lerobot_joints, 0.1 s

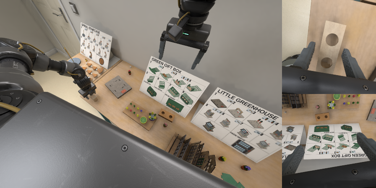R joints 131 -7 -106 89 -69 41 -172, 454 48 515, 0 0 -100, 0 100 0, 110. L joints 70 68 -122 91 -41 -20 9, 360 584 47, 5 20 -98, 97 -23 0, 56. Torso joints 899. Base. Head 25 57. Camera 113 30 781, 49 23 -84, 43 -90 0
{"right_j1.pos": 131.1, "right_j2.pos": -7.0, "right_j3.pos": -105.5, "right_j4.pos": 88.6, "right_j5.pos": -69.5, "right_j6.pos": 41.2, "right_j7.pos": -172.4, "right_grip.pos": 100, "left_j1.pos": 69.7, "left_j2.pos": 68.1, "left_j3.pos": -122.3, "left_j4.pos": 91.2, "left_j5.pos": -40.7, "left_j6.pos": -20.0, "left_j7.pos": 8.6, "left_grip.pos": 51, "t1.pos": 899.1, "forward.pos": 0.0, "left.pos": 0.0, "turn_left.pos": 0.0, "pan.pos": 25.4, "tilt.pos": 57.3}

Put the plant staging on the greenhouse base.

{"right_j1.pos": 130.9, "right_j2.pos": -7.0, "right_j3.pos": -105.6, "right_j4.pos": 88.7, "right_j5.pos": -69.4, "right_j6.pos": 41.0, "right_j7.pos": -172.4, "right_grip.pos": 100, "left_j1.pos": 69.1, "left_j2.pos": 68.2, "left_j3.pos": -121.6, "left_j4.pos": 91.0, "left_j5.pos": -40.7, "left_j6.pos": -20.1, "left_j7.pos": 8.4, "left_grip.pos": 51, "t1.pos": 899.9, "forward.pos": 0.1, "left.pos": 0.0, "turn_left.pos": 0.0, "pan.pos": 25.4, "tilt.pos": 57.3}
